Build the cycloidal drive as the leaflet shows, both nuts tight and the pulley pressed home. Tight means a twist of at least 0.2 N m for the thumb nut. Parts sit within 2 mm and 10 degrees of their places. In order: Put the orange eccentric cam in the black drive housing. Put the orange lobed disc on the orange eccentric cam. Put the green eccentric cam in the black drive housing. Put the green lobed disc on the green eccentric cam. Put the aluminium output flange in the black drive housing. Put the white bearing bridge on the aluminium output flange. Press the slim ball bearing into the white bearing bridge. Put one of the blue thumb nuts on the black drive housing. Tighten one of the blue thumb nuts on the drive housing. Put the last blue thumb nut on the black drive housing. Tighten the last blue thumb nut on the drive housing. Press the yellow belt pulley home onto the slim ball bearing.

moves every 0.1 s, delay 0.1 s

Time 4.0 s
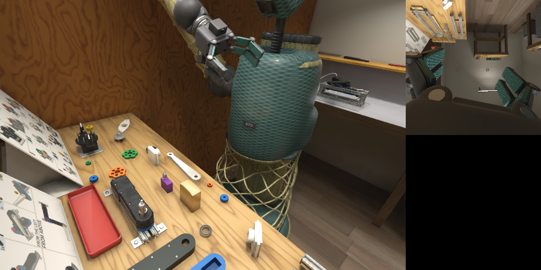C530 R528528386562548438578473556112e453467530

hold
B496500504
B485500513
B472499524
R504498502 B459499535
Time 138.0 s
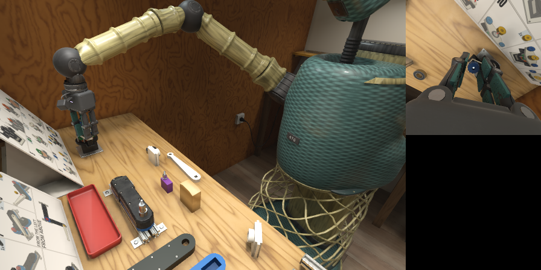C530 R405593416499600500410499543029e490502494

hold
R500500500
hold
hold
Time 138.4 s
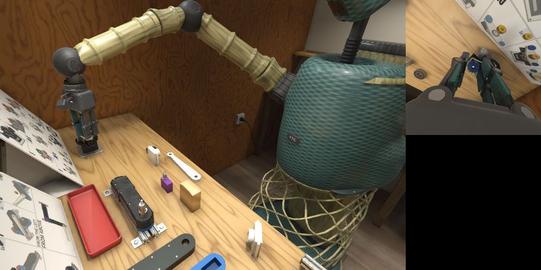C530 R404593416500600500410500543029e489503494

R501499500500500500471
hold
hold
hold
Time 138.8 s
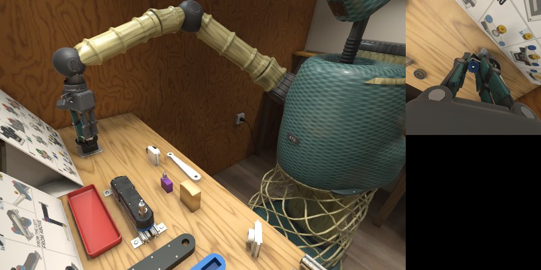C530 R404593416500600500410500543023e489503494

R500500500500504500500
R500500500500512500500
R500500499500518500500
R500499499500519501500
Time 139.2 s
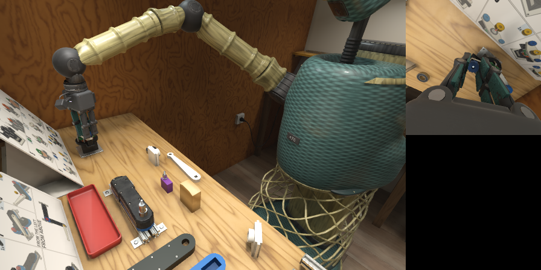C530 R404593416500600500415500552023e490502493

R501499499500515501500
R500499499500509500500
hold
R500499499
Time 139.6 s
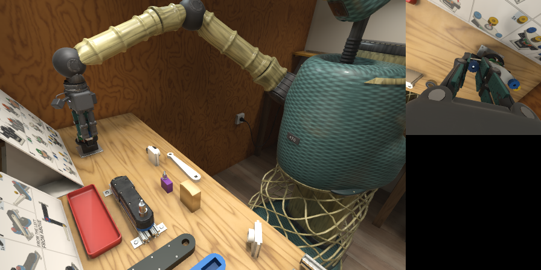C530 R404593416500600500425500566022e491500491

hold
R500499499500503501500
R500499499500507501500
R500499499500510500500
R500499499500512500500
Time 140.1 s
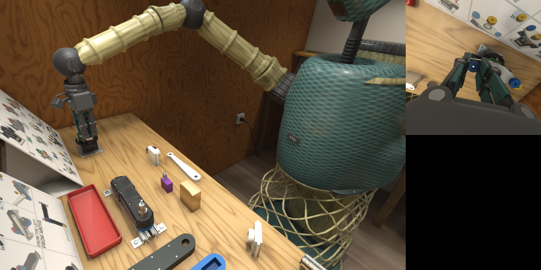C530 R404593416500600500428500569022e491500491

R500499499500510500500
hold
hold
R500499499499502501510
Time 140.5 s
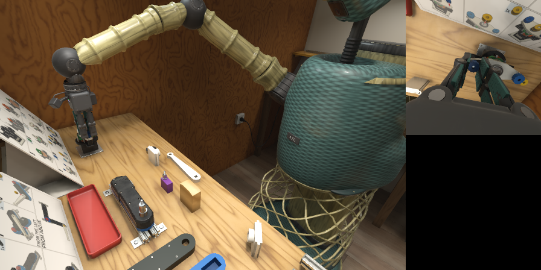C530 R404593416501600501436500577022e492499489

hold
hold
hold
hold
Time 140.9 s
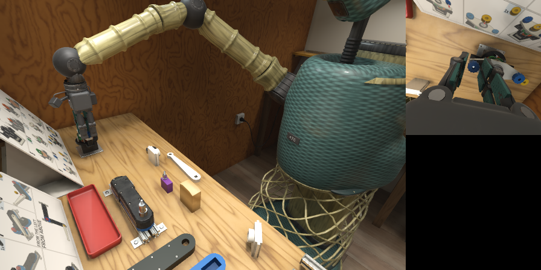C530 R404593416500600500437500578032e492499490

hold
R501495500
R500488501e502498503
R497479509499500503500e506492511
R492475519498500507504e511485521
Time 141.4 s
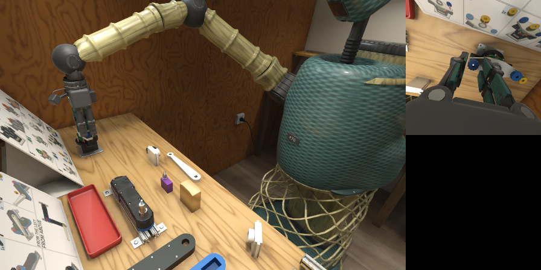C530 R404590417499600499437500578032e493498490

R487476531497500512500e514482532
R482482540496500515504e516483540
R479491544496500516500e515487541
R477499545496500516500e513492538
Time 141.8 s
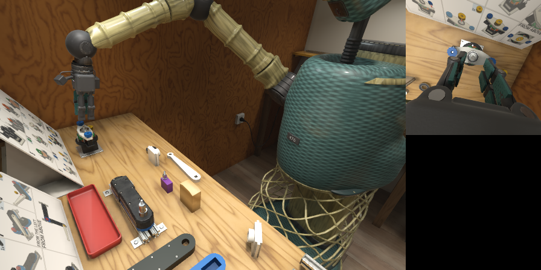C530 R398581431481598494438492578039e498491503

R477508544498500511500e505502531
R477515542500500504503e496513524
R477523539502500495500e485524514
R479529537504500488500e477533503
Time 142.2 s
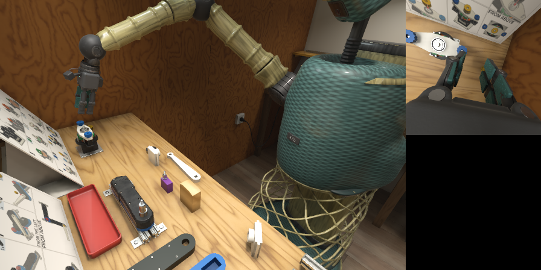C530 R388586450470595492439487578042e500492517

R482532533505501484500e473537494
R485533528504501484500e473539489
R488531522503500487500e478534488
R492528516503500491500e483528489
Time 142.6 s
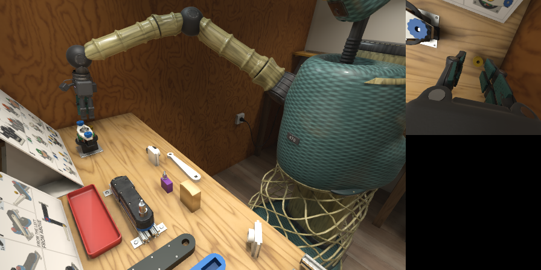C530 R380600464492600498438497578042e490507516

R496519509502500495500
R499511504501500497500
R500504501
R500501500
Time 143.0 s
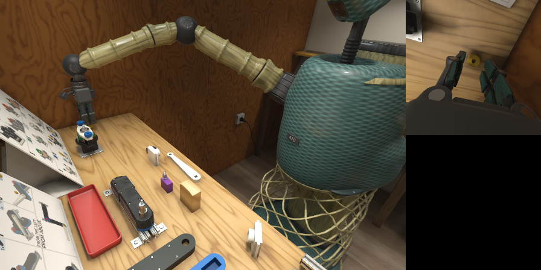C530 R378607467500600500437500578042e484516513

hold
hold
R500504499
R499509499
R499514499
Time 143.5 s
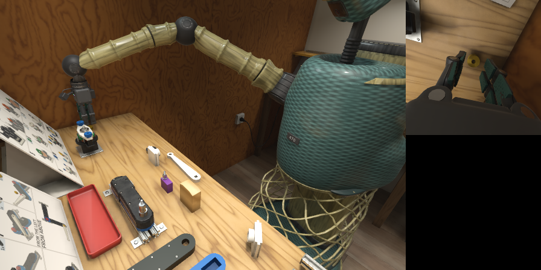C530 R378608467500600500437500578042e484517513

R499516499
R500513499
R500508499
R501504499
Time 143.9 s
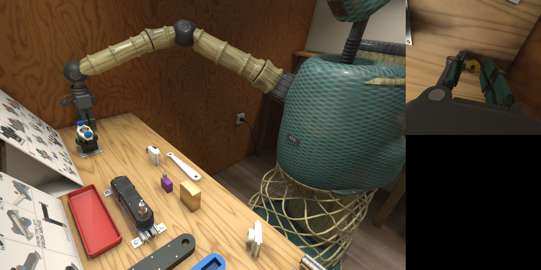C530 R377614467500600500437500578042e483520512

hold
hold
R500499500500500500460
R500499500500500500460
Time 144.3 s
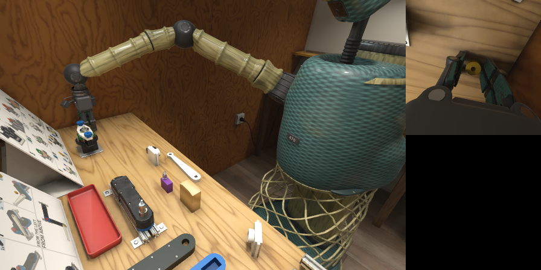C530 R377616467500600500437500578042e482520512

R501499500500500500461
hold
hold
R500500499
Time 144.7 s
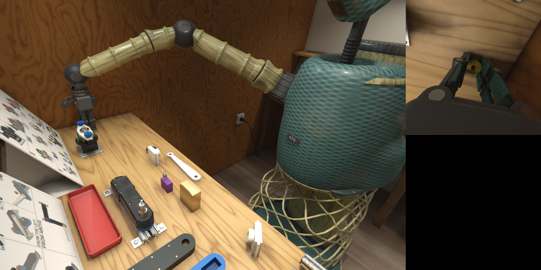C530 R377616467500600500437500578026e482520512

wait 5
R501494500
R501486499500500501500
R501472497500500505500
R502461494499500509500e515473513
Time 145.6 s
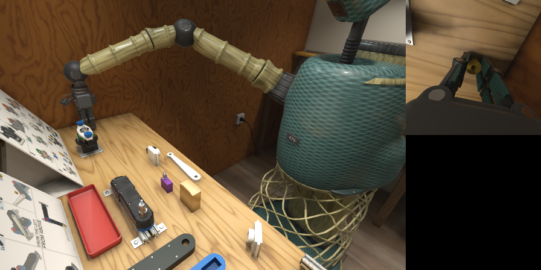C530 R377612467499600500437499578026e483519512

R507456487498500513500
R511458481497500516500
R515462472497499516500
R519467465497499513500
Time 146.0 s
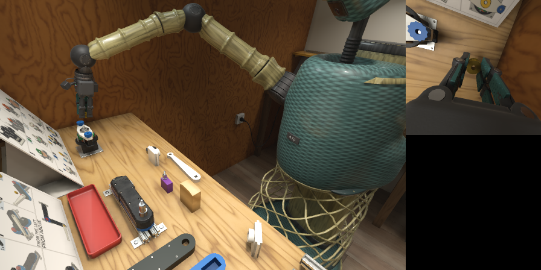C530 R381594461478597497439489578026e492504517

R522477459499500502500e511480486
R523486456501500490500e497497474
R519495457503500484500e488508466
R517500460503500484500
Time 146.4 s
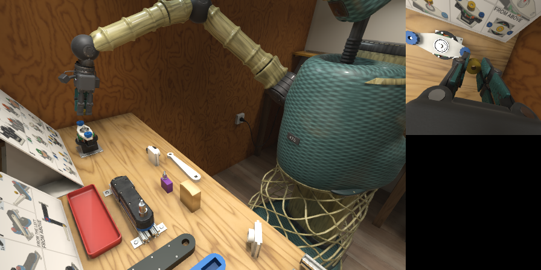C530 R390585443479598496438490578026e497494512

R514504464502500486500
R511506469502500489500
R506507479501500493500
R503505488500500496500
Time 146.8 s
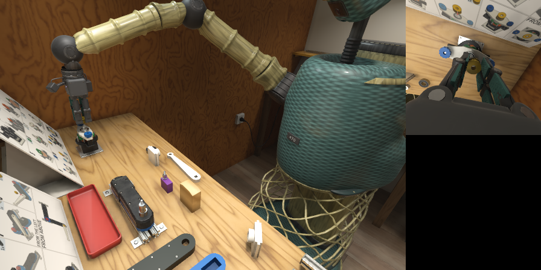C530 R395587429498600500437499578026e492499497

R502503495
hold
R501501498
hold
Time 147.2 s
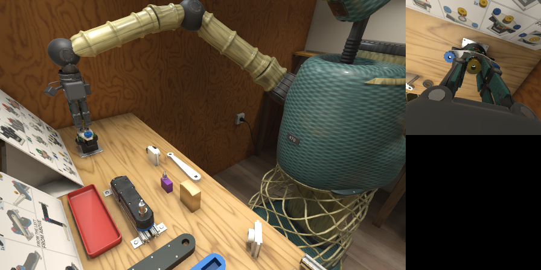C530 R396588427500600500437500578026e491501494

hold
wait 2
R501501500
R501503500
R501504500
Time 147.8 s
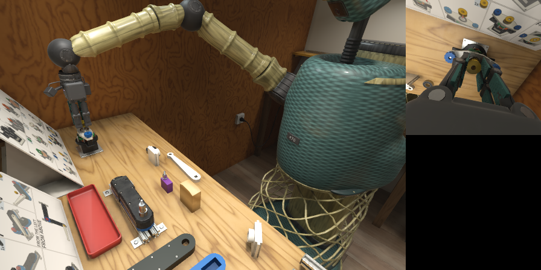C530 R396589427500600500437500578026e491501494

R500504500
R500503500
R500504500
hold
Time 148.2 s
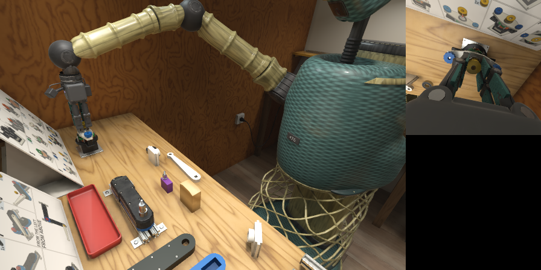C530 R396590427500600499437500578026e490501494

hold
R501503500
R501501501
R500501501
hold
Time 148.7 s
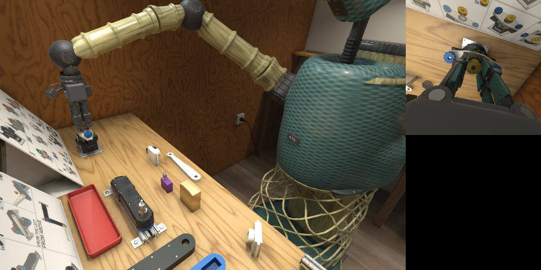C530 R396590427500600499437500578026e491501494

R499501499
hold
R500501498
hold
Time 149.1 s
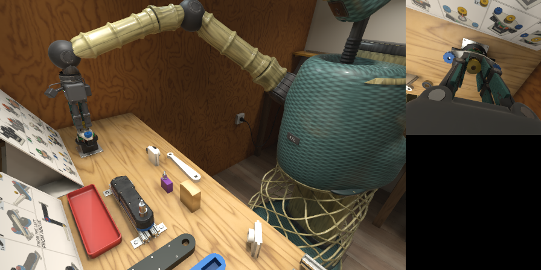C530 R396590427500600500437500578026e490501494

R501501499
R502501500
R502501501
R501501501
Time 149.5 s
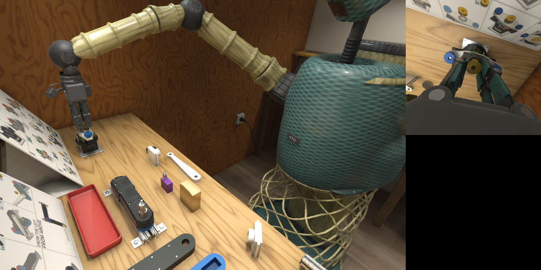C530 R396590427500600500437500578026e491501494

hold
R499501500
hold
hold
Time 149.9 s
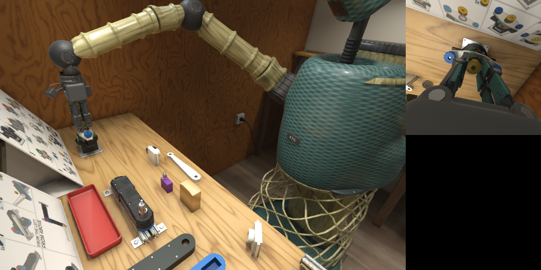C530 R396590427500600499437500578026e490501494

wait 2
R500500499
R500501499
R500503500
R501506500
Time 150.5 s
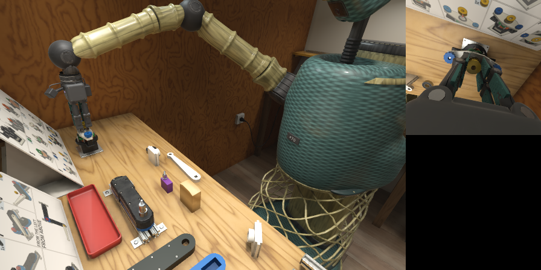C530 R396590427500600500437500578026e490501494

R500508500
R500510500
R500513500
R500515500e496507501
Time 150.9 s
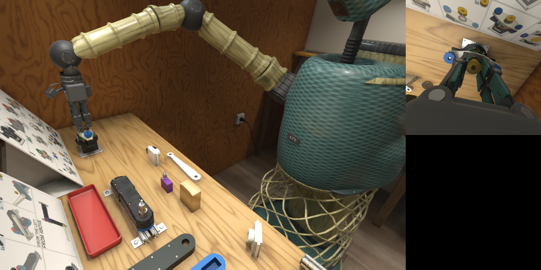C530 R396590427499600500437500578026e490501494

R500517500e495508502
R500519501e495508501
R500501500
hold
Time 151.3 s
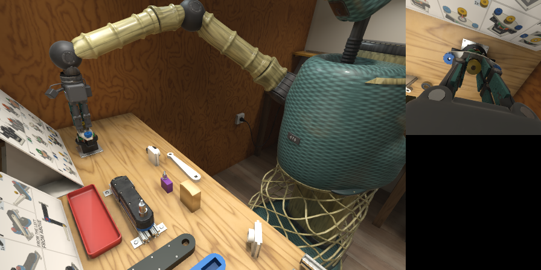C530 R396590426498600499437499578027e490502494

hold
R501501500
hold
hold
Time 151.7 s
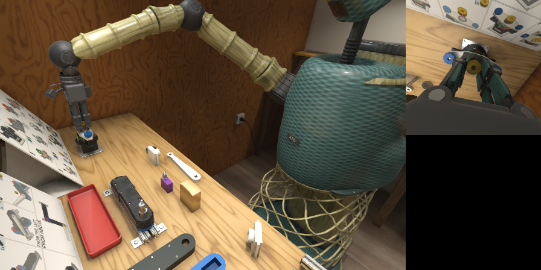C530 R396590427500600499437500578026e490502494

R501500500
R501498500
hold
R501498500
hold
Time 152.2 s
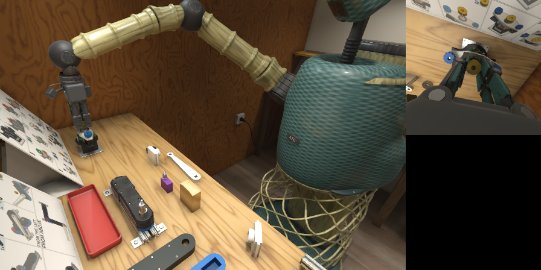C530 R396590427500600500437500578026e490501494

hold
hold
R500499500499500502500
R501500502495500506500
R501501502494500506500
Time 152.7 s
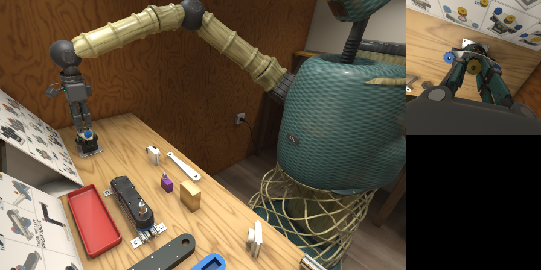C530 R396590427498600498437500578026e491501495

R501503502496500504500
R500505500
R501505499
R501504500
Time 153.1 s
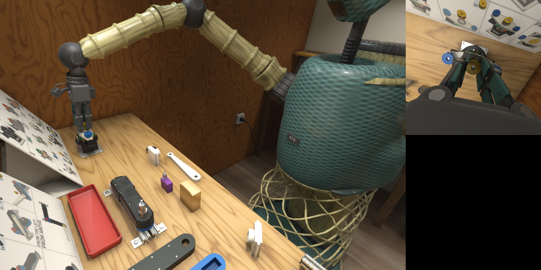C530 R396591427493600493437501578026e492499500

R500505500
R500506500
R500506500
R500508500
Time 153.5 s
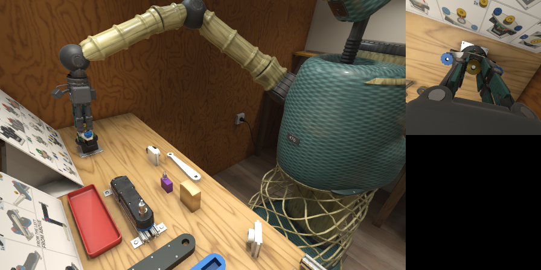C530 R396593427492599493437501578026e492499500

R500510500
R500511500
R500511500
hold
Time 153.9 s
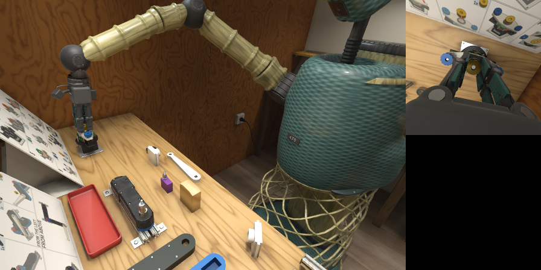C530 R396593427492599493437501578026e492500500

hold
R500503500
R500497500
R500495500
hold
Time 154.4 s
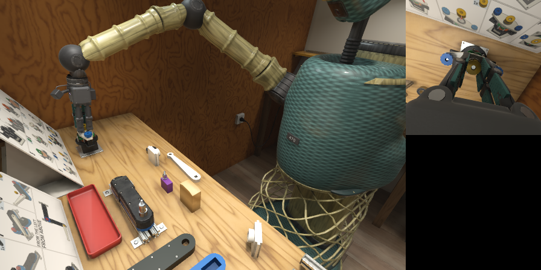C530 R396593427493600493437501578026e492499500

hold
R501498499
R501499500500500500510
R501499500500500500509
hold
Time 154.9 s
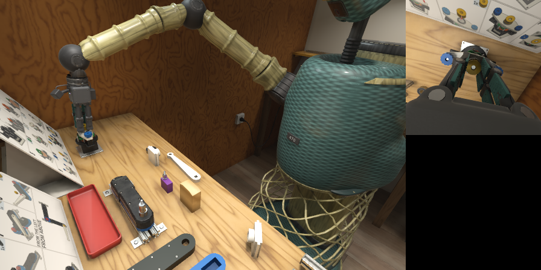C530 R396593427493600493437501578031e492499500

hold
hold
R500496499
R501489499
R502481500500500501500
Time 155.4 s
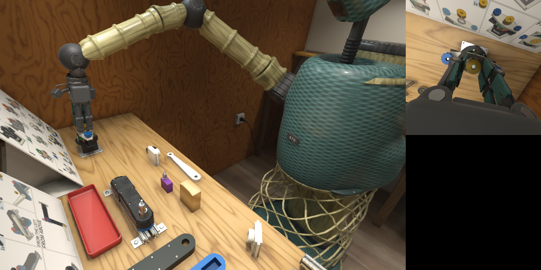C530 R396591427493600493437501578035e492499500

R504474501500500503509e509488507
R509470503499500507500
R514468504498500512514
R517467505498500515500
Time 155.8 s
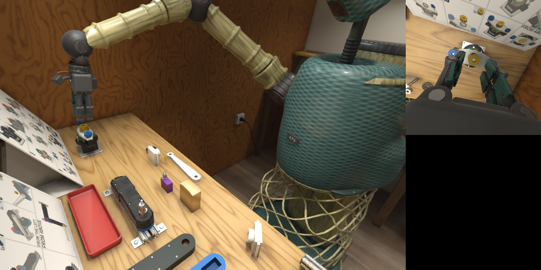C530 R398580428485599492437497578048e497493503

R518468505498500515505
R516474505498500512500
R512480504498500510500e523480514
R508486502498500507500
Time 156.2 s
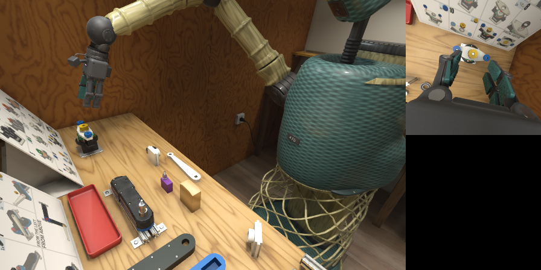C530 R406568430466593489439487578058e511479510

R505492501499500504500
R503496500
R501498500500500501503
R500499500
